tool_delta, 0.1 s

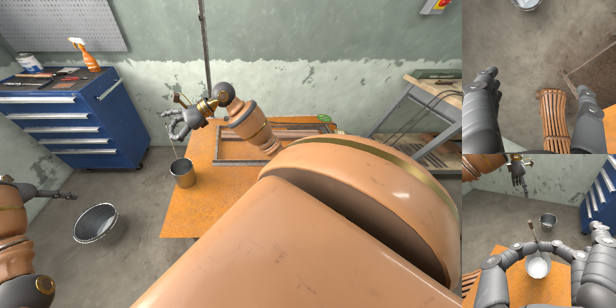R -217 357 421, -83 52 -19, -28 -9 96, 0, tips 0 -11 129, 23 86 141, 0 5 131, -23 86 141. L -628 518 207, 0 100 0, 70 0 71, 126, tips 0 76 145, 23 -74 147, 0 -74 147, -23 -74 147. Camera 663, 0 74 67, 100 0 0

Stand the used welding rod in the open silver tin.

R483495519500495500500t500503498i500499501m500495497r500500500 L500500500
